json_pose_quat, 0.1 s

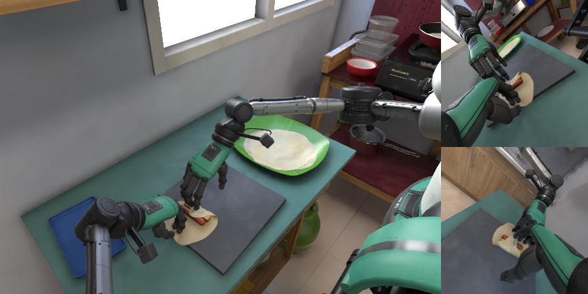R 485 85 61, 0 10 -100, 0 100 10, 81, tips 15 -1 125, 21 95 125, 4 95 125, -13 95 121, -28 95 107. L 492 202 25, 1 -16 -99, -3 99 -16, 4, tips 16 -39 123, 24 -58 125, 6 -60 124, -10 -40 62, -21 -40 56. Base. Camera 150 411 611, 51 -57 -65, -74 -67 0
{"right": {"position": [0.485, 0.085, 0.061], "rotation": [0.001, -0.002, -0.999, -0.049], "gripper": 0.081, "thumb": [0.015, -0.001, 0.125], "index": [0.021, 0.095, 0.125], "middle": [0.004, 0.095, 0.125], "ring": [-0.013, 0.095, 0.121], "little": [-0.028, 0.095, 0.107]}, "left": {"position": [0.492, 0.202, 0.025], "rotation": [0.002, -0.016, 0.996, -0.082], "gripper": 0.004, "thumb": [0.016, -0.039, 0.123], "index": [0.024, -0.058, 0.125], "middle": [0.006, -0.060, 0.124], "ring": [-0.010, -0.040, 0.062], "little": [-0.021, -0.040, 0.056]}, "base": [0.000, 0.000, 0.000]}

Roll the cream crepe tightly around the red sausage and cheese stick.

{"right": {"rotation": [0.001, -0.001, -0.999, -0.049], "index": [0.021, 0.094, 0.125], "little": [-0.028, 0.097, 0.107]}, "left": {"position": [0.492, 0.201, 0.025], "rotation": [-0.002, -0.016, 0.999, -0.036], "gripper": 0.003, "thumb": [0.016, -0.040, 0.123], "index": [0.024, -0.057, 0.125], "middle": [0.006, -0.059, 0.124], "ring": [-0.010, -0.041, 0.060], "little": [-0.021, -0.041, 0.054]}}
